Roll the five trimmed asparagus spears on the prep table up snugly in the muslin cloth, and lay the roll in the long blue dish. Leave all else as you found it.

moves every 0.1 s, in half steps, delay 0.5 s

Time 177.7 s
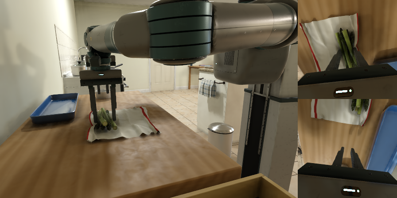C514 R445545458500600501404500471028e487482531 L460556395500600500403500475050e512491328

hold
hold
hold
hold
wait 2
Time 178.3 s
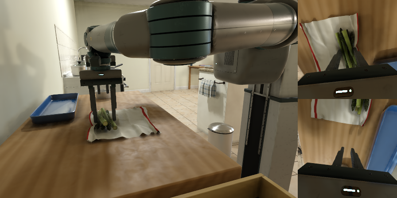C514 R445545458500600501404500471028e487482531 L460556395500600500403500475050e512491328

hold
hold
hold
hold
hold
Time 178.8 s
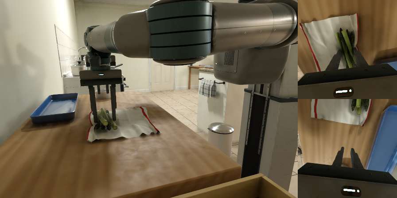C514 R445545458500600501404500471028e487482531 L460556395500600500403500475050e512491328

hold
hold
hold
hold
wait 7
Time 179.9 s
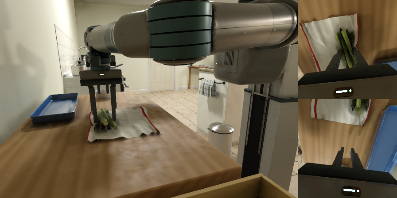C514 R445545458500600501404500471028e487482531 L460556395500600500403500475050e512491328

hold
hold
hold
hold
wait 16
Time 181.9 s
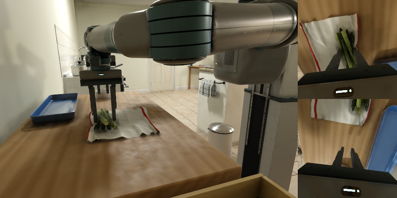C514 R445545458500600501404500471028e487482531 L460556395500600500403500475050e512491328

hold
hold
hold
hold
hold
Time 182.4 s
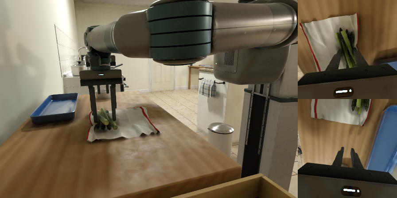C514 R445545458500600501404500471028e487482531 L460556395500600500403500475050e512491328

hold
hold
hold
hold
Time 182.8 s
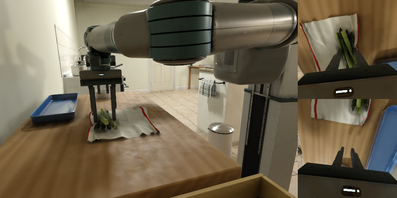C514 R445545458500600501404500471028e487482531 L460556395500600500403500475050e512491328

L502498501500500500495
hold
hold
hold
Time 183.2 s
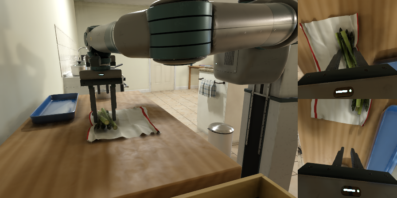C514 R445545458500600501404500471028e487482531 L460556395500600500403500475046e512491328

hold
hold
L503498499500500500503
L504498501
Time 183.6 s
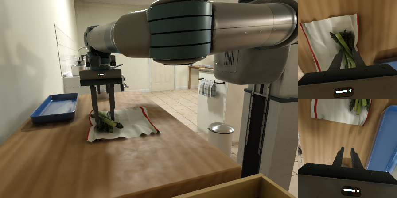C514 R445545458500600501404500471028e487482531 L460556395500600500403500475040e512491329

L506496502500500500497
L511496502500498500500
L512494503
L515494503500496500500
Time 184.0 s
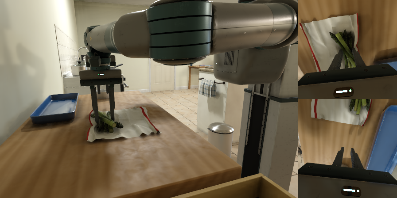C514 R445545458500600501404500471028e487482531 L460556395501600500403500475040e512491329

L517494504
L514494504
L512496503500498500500
hold
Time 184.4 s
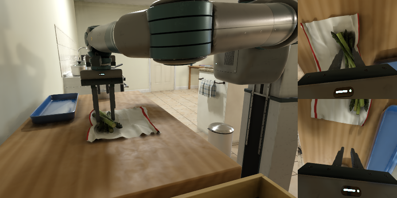C514 R445545458500600501404500471028e487482531 L461556395501600500403501475038e512491328

L506498502
hold
hold
hold
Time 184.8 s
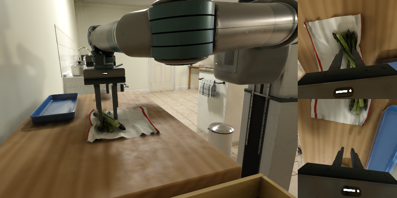C514 R445545458500600501404500471028e487482531 L463555396501600500404500473038e513491328

hold
L499498502
L498498503500502500500
L495500504
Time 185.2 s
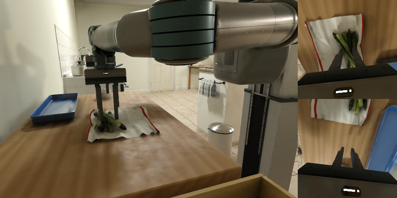C514 R445545458500600501404500471028e487482531 L464555396501600500404500473038e513491327

L492498504500504500496
L491498503
L492498504
L493498503499504502500
L494498501499504502497
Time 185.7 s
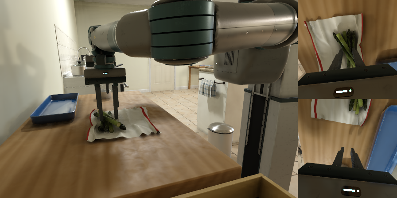C514 R445545458500600501404500471028e487482531 L463555396501600500404501473038e513491328

L496498502500504500507
hold
L499500502
hold
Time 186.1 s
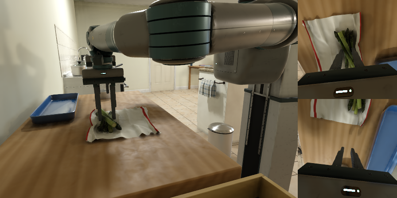C514 R445545458500600501404500471028e487482531 L461555397501600500403501474035e512491329

hold
hold
hold
L503498499499490502500
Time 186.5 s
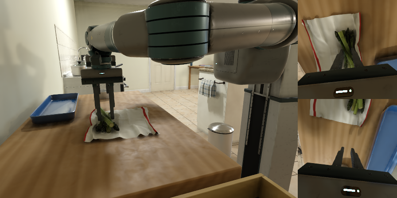C514 R445545458500600501404500471028e487482531 L461555397501600499403501476032e512491330

L503500499499480502500
L503500499500470500500
L503500502502466501500
L503500502500466500500
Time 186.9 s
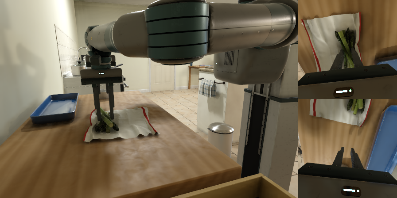C514 R445545458500600501404500471028e487482531 L460555397501600500403501476032e511491330

L503500502500470500500
L502498501500480500500
L502498501
hold
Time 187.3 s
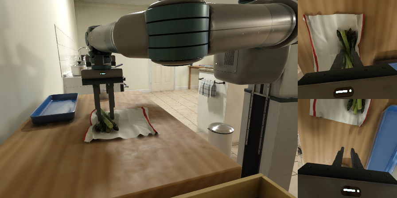C514 R445545458500600501404500471028e487482531 L460555397501600499406500465032e512491330

L502498501499500502496
hold
L502498501500500500500
hold
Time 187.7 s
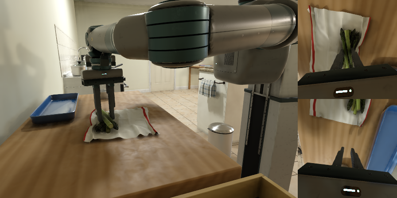C514 R445545458500600501404500471028e487482531 L461556397501600500413501451032e512492330

L503498499500500500496
hold
L503498499500500500497
hold
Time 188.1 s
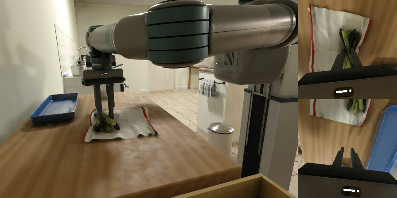C514 R445545458500600501404500471028e487482531 L461556397500600499413500450028e512492330

L502498501500500500497
hold
hold
hold
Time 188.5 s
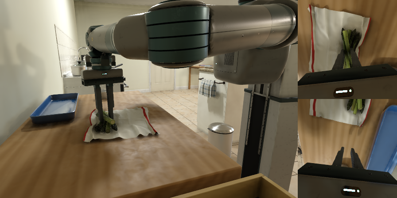C514 R445545458500600501404500471028e487482531 L461556397500600500413500450023e512492330

hold
hold
hold
hold
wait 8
